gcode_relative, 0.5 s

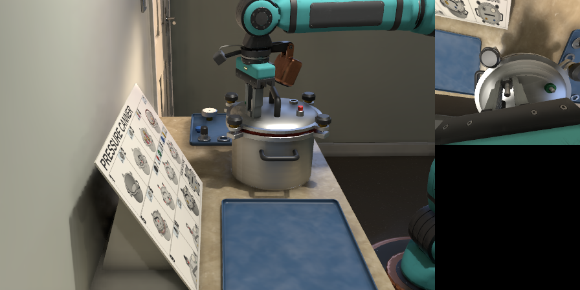R 632 37 1050, 0 0 -100, 31 -95 0, 22. Camera 820 1115 1439, -9 -91 -40, -100 9 0

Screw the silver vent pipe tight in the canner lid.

G91 G1 X-0.3 Y0.0 Z0.0 A-0.2 B0.4 C-0.2 S35.1
